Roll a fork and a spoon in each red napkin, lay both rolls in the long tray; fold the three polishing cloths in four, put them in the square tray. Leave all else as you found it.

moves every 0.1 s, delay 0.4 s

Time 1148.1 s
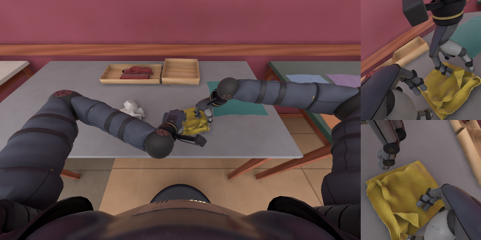C554 R527621338516597480441526576052t515513624i524580626m506580625r490540566l478539559e608555300 L499609322518594529490531405031t515477625i524430625m507430625r490460566l479461560e413570314 E500554

R510498487
R510497487
R510497487
R510496487
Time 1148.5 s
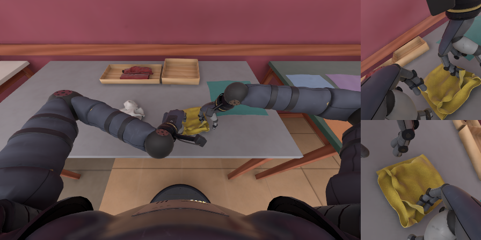C554 R532621332516597480441526576052t515513624i524580626m506580625r490540566l478539559e613555295 L499609322518594529490531405031t515477625i524430625m507430625r490460566l479461560e412570314 E500554

R508492489
R506488492
R503485496
R500484500
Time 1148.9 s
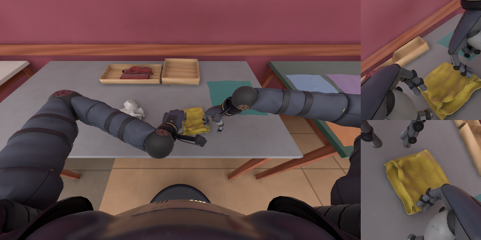C554 R536620326516597480441526576052t515513624i524580626m506580625r490540566l478539559e618555290 L499609322518594529490531405031t515477625i524430625m507430625r490460566l479461560e412570314 E500554

R499483501
R499483501e498490501
R499488500e499491501
R499492500
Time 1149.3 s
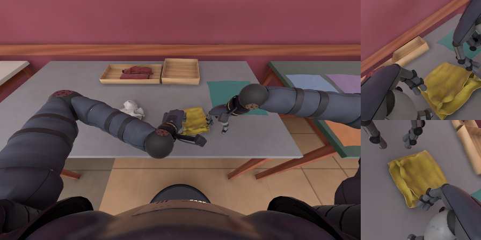C554 R538614323516597480441526576052t515513624i524580626m506580625r490540566l478539559e621553286 L499609322518594529490531405031t515477625i524430625m507430625r490460566l479461560e412570314 E500554

hold
R500499500
hold
hold
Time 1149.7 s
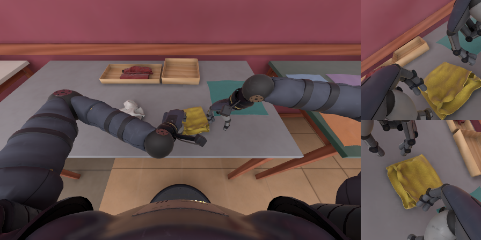C554 R538608323516597480441526576052t515513624i524580626m506580625r490540566l478539559e620549286 L499609322518594529490531405031t515477625i524430625m507430625r490460566l479461560e413570314 E500554

R500500500 E494498
E475494
E447487
E416480
E387473
E365468
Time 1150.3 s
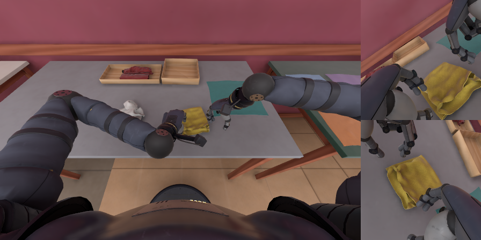C554 R537607323516597480440526576052t515513624i524580626m506580625r490540566l478539559e620549287 L499609322518594529491531405031t515477625i524430625m507430625r490460566l479461560e412570314 E500554

E351464
E346463
E350464
E364467
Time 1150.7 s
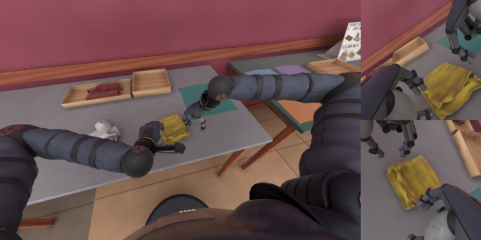C550 R507609331521597485420526554052t515513624i524580625m506580625r490540566l478539559e597550321 L471610317508594533520531407031t515477625i524430625m507430625r490460566l479461560e391571282 E482550

E385472
E414479
E447487
hold
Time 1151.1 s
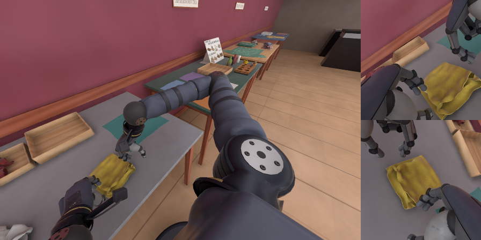C541 R445612314526597502404526493052t515513624i524580626m506580625r490540566l478539559e521553363 L424613281486594531573531439031t515477625i524430625m507430625r490460566l479461560e383574205 E443541

hold
hold
hold
hold
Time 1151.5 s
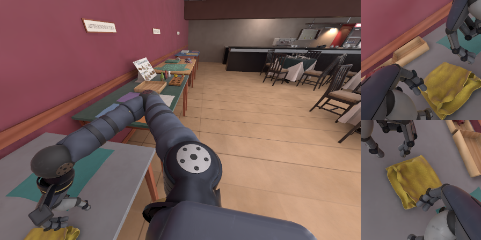C535 R415614284523597512415526453052t515513624i524580626m506580625r490540566l478539559e464555360 L410615246475594522592531475031t515477625i524430625m507430625r490460566l479461560e404576159 E419535

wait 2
E511503
E533508
E563515
E593523
E620529
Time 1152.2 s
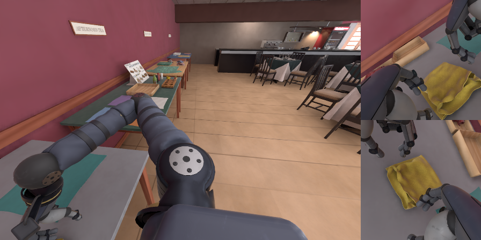C534 R413614281522597513417526450052t515513624i524580626m506580625r490540566l478539559e460555359 L409615243474594521593531479031t515477625i524430625m507430625r490460566l479461560e406576156 E417534

E640534
E651536
E654537
E647535
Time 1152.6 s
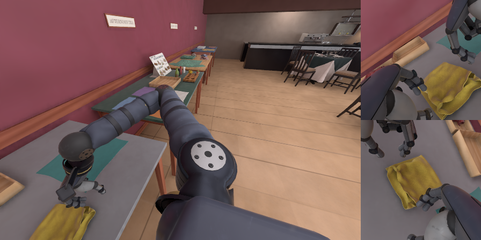C537 R427613299525597508408526471052t515513624i524580625m506580625r490540566l478539559e490554364 L415614263479594527586531458031t515477625i524430625m507430625r490460566l479461560e392575179 E430538

E631532
E607526
E576519
E544510
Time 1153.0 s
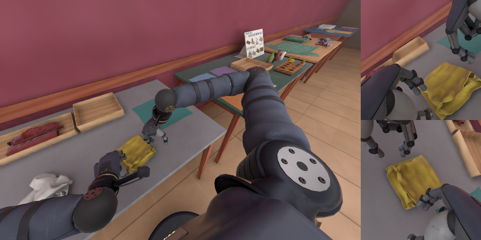C546 R482610329524597491409526531052t515513624i524580625m506580625r490540566l478539559e571551344 L450611307499594534544531415031t515477625i524430625m507430625r490460566l479461560e382572253 E467546

hold
hold
hold
hold
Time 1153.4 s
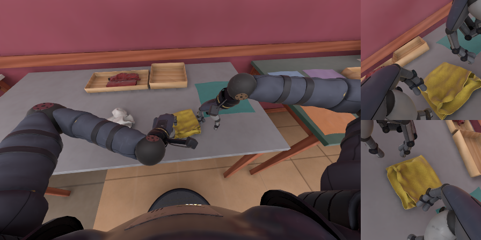C553 R532608326517597481436526572052t515513624i524580626m506580625r490540566l478539559e616549294 L493609322516594530497531405031t515477625i524430625m507430625r490460566l479461560e407570308 E496553

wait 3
B500500496
B500500488
B500500480
R501500500 L502500500 B501500472
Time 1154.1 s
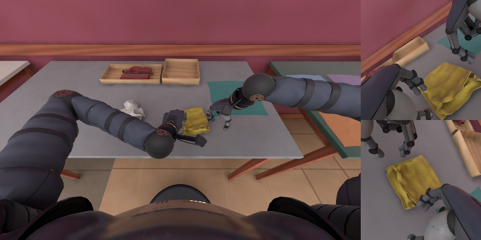C554 R538607323516597479441526576052t515513624i524580626m506580625r490540566l478539559e620549286 L499609322518594529490531405031t515477625i524430625m507430625r490460566l479461560e413570314 E500554

B501500465
R501500500 B501500459
B501500453
L500500499500501500500 B501500446
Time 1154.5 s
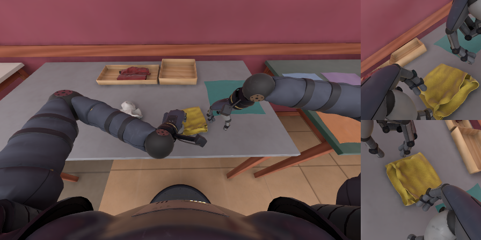C554 R538607323516597479441526576052t515513624i524580626m506580625r490540566l478539559e621549286 L499609322518594529490531405031t515477625i524430625m507430625r490460566l479461560e413570314 E500554

B501500440
B501500436
R501500500 L501499500 B501500432
B501500427
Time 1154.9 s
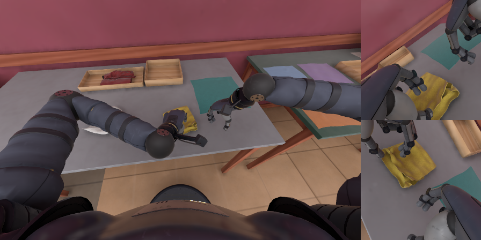C554 R538607323516597479441526576052t515513624i524580626m506580625r490540566l478539559e621549286 L500609322518594529490531405031t515477625i524430625m507430625r490460566l479461560e413570314 E500554

B502500424
B502500422
R500500499 B501500420
B501500419
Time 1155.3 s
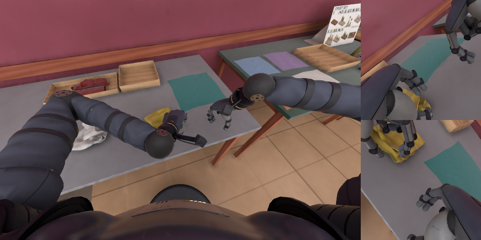C554 R538607323516597479441526576052t515513624i524580625m506580625r490540566l478539559e621549286 L500609322518594528489531405031t515477625i524430625m507430625r490460566l479461560e413570314 E500554

B502500419
B502500419
B502500420
B501500422
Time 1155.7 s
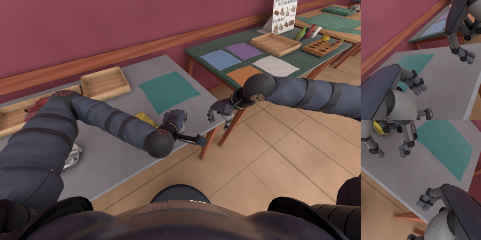C554 R538608323516597479441526576052t515513624i524580626m506580625r490540566l478539559e621549285 L500609322518594528489530405031t515477625i524430625m507430625r490460566l479461560e413569314 E500554

L500500499 B501500424
B501500427
B502500432
B502500437
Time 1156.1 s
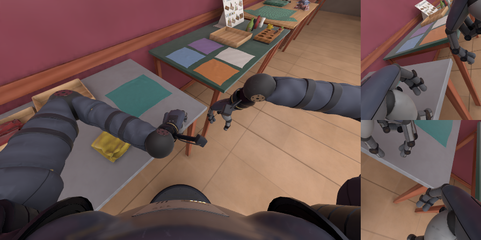C554 R538608323516597479441526576052t515513624i524580626m506580625r490540566l478539559e621549285 L500609322518594528489531405031t515477625i524430625m507430625r490460566l479461560e413569314 E500554

B501500442
B501500447
B501500453
R499500501 L499500500 B501500460
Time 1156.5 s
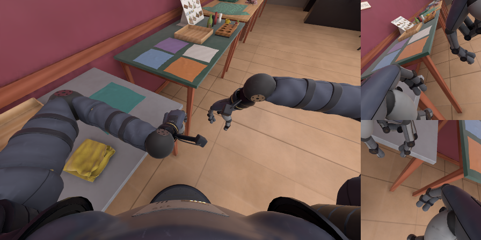C554 R538607323516597479441526576052t515513624i524580626m506580625r490540566l478539559e621549286 L500609322518594528489531405031t515477625i524430625m507430625r490460566l479461560e413570314 E500554

R499500501 B501500468
B500500475
B500500482
L499499499 B500500489
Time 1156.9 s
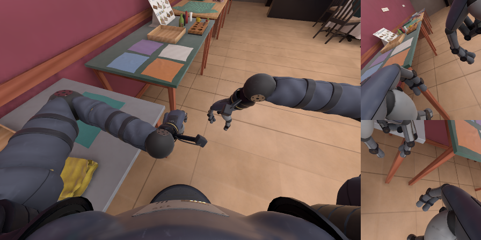C554 R538607323516597479441526576052t515513624i524580625m506580625r490540566l478539559e621549286 L500609322518594528489531405031t515477625i524430625m507430625r490460566l479461560e413570314 E500554

R499500500 B502500496
B510500500
R499500501 B523500501
L500502503499499500500 B536500501
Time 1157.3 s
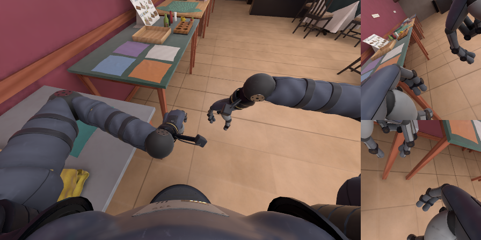C554 R538608323516597479441526576052t515513624i524580626m506580625r490540566l478539559e621549286 L500609322518594528489531405031t515477625i524430625m507430625r490460566l479461560e413570314 E500554

B547500501
L500501503 B555500501
B558500501
B558500501
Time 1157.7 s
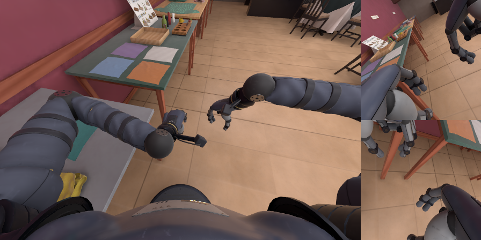C554 R538607324516597480441525577052t515513624i524580626m506580625r490540566l478539559e621549287 L499608322518594529489531406031t515477625i524430625m507430625r490460566l479461560e413570316 E500554

B555500501
B548500501
B537500501
B524500500
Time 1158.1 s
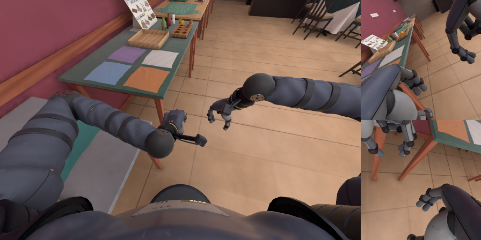C554 R538607323516597479441526576052t515513624i524580626m506580625r490540566l478539559e620549286 L499609322518594528490530405031t515477625i524430625m507430625r490460566l479461560e413570314 E500554

B511500500
B502500503
B499500510
B500500519
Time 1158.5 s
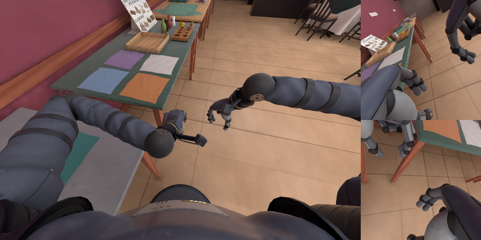C554 R538608323516597479441526576052t515513624i524580626m506580625r490540566l478539559e620549285 L499609321518594528490530405031t515477625i524430625m507430625r490460566l479461560e413570313 E500554

B501500527
R498501502 B501500534
L499500500 B500500541
B500500547
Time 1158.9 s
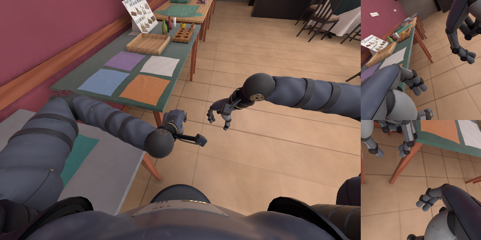C554 R538607323516597480441526576052t515513624i524580626m506580625r490540566l478539559e620549286 L499609322518594528490530405031t515477625i524430625m507430625r490460566l479461560e412570315 E500554

B501500553
L499500500 B501500559
B501500564
B502500568
